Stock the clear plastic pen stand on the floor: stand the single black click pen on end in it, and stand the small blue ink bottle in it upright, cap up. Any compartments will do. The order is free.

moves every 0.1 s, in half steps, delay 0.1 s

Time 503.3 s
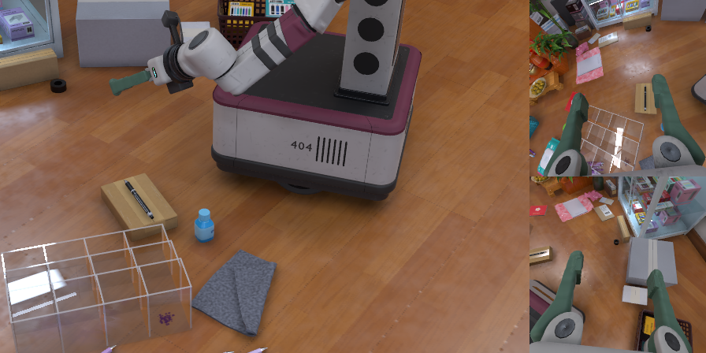C538 R470707774423561481490519598100e571667779 L451717602437558551569511572100e536654586

hold
R500504500 L500504500
R500512500e500512500 L500512500e500512500
R500524500e500526502 L500524500e500524498
R500534500e500536502 L500534500e500536498
R500544500e500542498 L500544500e498544502
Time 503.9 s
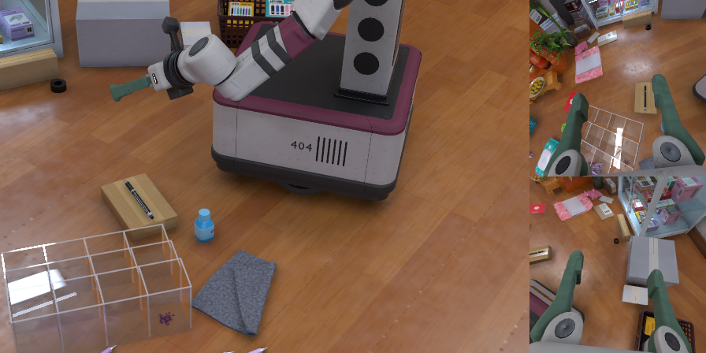C538 R470712774423561481490519598100e571672779 L451722602437558551569511572100e536659586

R500554500e499548492 L500554500e497552506
R500548500e498546496 L500548500e498548504
R500540500e500540500 L500540500e500540500
R500540500e500540500 L500538500e500538500
R500542500e500540500 L500540500e500540500
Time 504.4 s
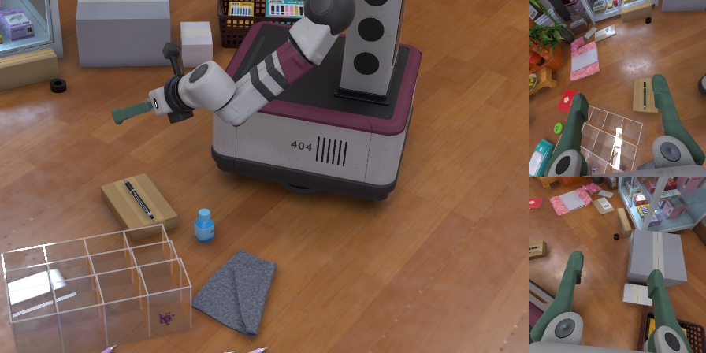C538 R470725774423561481490519598100e571684778 L451735602437558551569511572100e535672587

R500540500e500540500 L500542500e500542500
R500540500e500540500 L500542500e500542500
R500540500e500540500 L500540500e500540500
R500540500e500540500 L500538500e500538500
R500538500e500538502 L500538500e500538498
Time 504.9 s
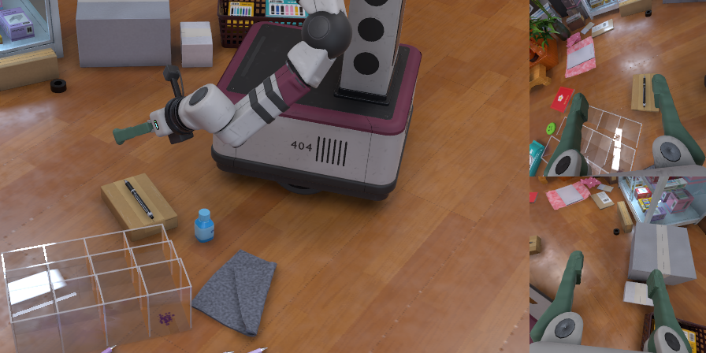C538 R470736774423561481490519598100e571695778 L451747602437558552569511572100e535683587

R500538500e500538502 L500538500e500538498
R500538500e500540502 L500540500e500540500
R500540500e500540502 L500540500e500540500
R500536500e502538504 L500536500e502538496
R500528500e501534510 L500526500e505530492
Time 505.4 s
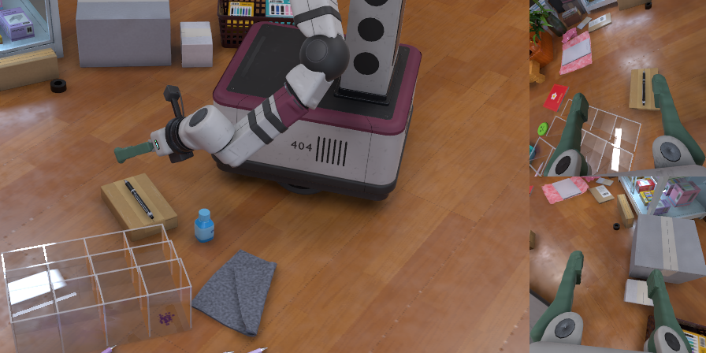C538 R470747774423561481490519598100e571706778 L451758602437558551569511572100e536694586

R500518500e501520508 L500516500e503518494
R500506500
hold
hold
hold
hold
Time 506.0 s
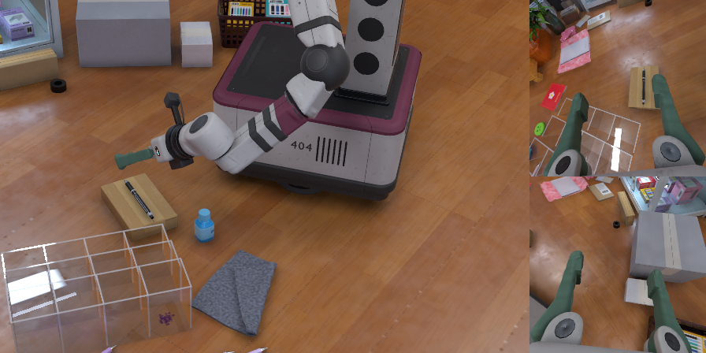C538 R470749774423561481490519598100e571709779 L451759602437558551569511572100e536696586

hold
L498502500500496502500
L492506499500486504500
L488510497502476504500
L488516495502466504500
L491520491502456504500
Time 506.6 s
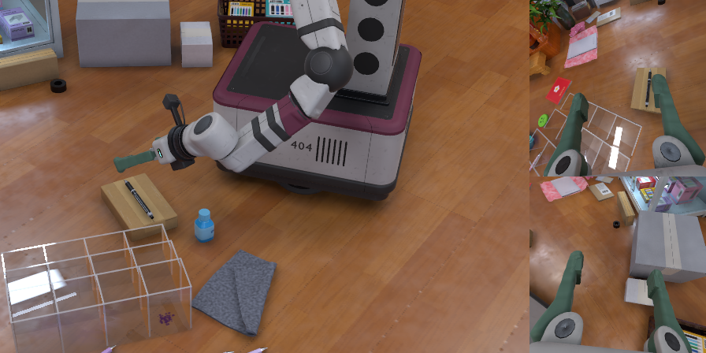C538 R470749774423561481490519598100e571709779 L449762602428556540555512583100e539700590

L499526486502448502500
L512532481504440496500
L526540480505436488500
L544548484508434483500
L561552492510434477500
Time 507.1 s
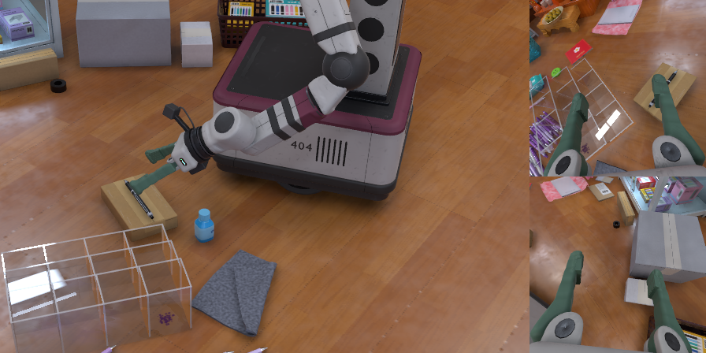C538 R470749774423561481490519598100e571709779 L454771597421561499503506600100e550708607

L576554503511438471500
L587554518513444467500
L587550530515450465500
L581542538517458465500
L572532541517466469500
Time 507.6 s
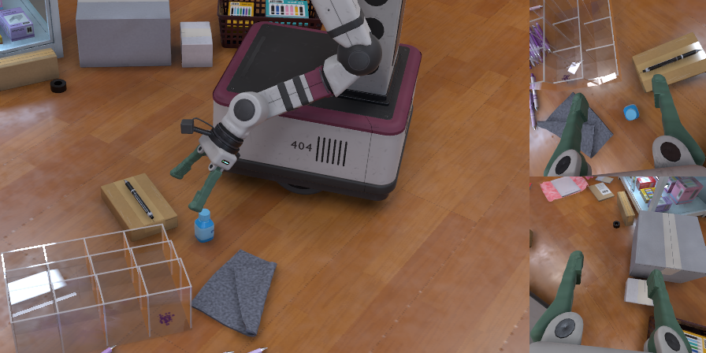C538 R470749774423561481490519598100e571709779 L477785603450583474454500589100e557712628

L558524540514476475500
L539516530512484483500
L521508516507492491500
L508502505
L502500500
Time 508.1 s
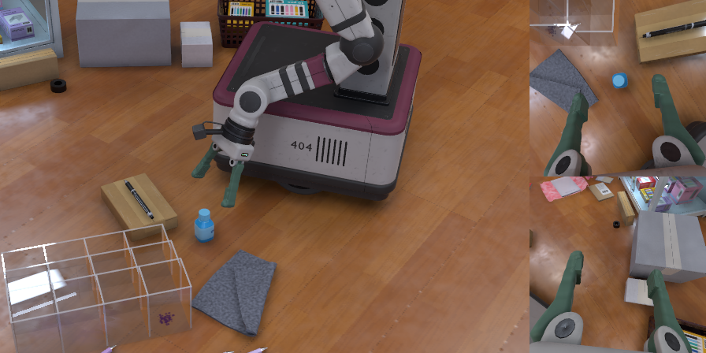C538 R470749774423561481490519598100e571709779 L486788610465591476443500582100e558712636

L500500500
hold
L498502500500500500460
L494514497500500500460
L492528495500500500460
L491540493500500500460
L487544493500500500460
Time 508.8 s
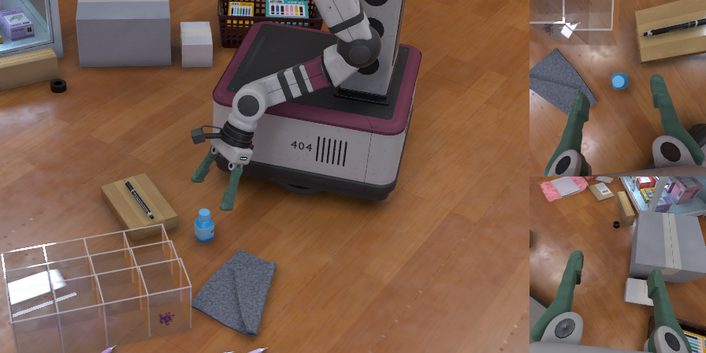C538 R470749774423561481490519598100e571709779 L485793609465591476443500582088e555714634

L489542493500500500464
L491536493
L492526495
L494516497500500500460
L498508498500500500467
